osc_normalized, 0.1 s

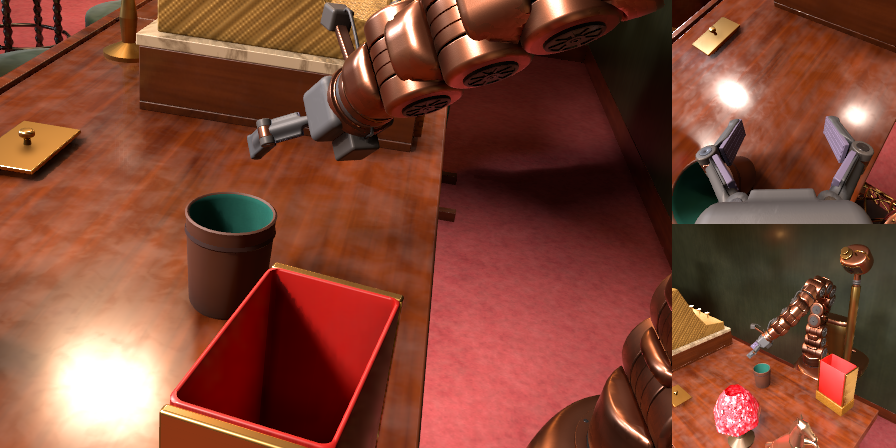R 478 -129 123, 49 -56 -67, -79 -61 -7, 96. Camera 355 679 470, 8 -88 -47, -98 -15 11

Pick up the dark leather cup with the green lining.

[-0.003, 0.040, 0.037, -0.004, 0.020, 0.042, -1.00]
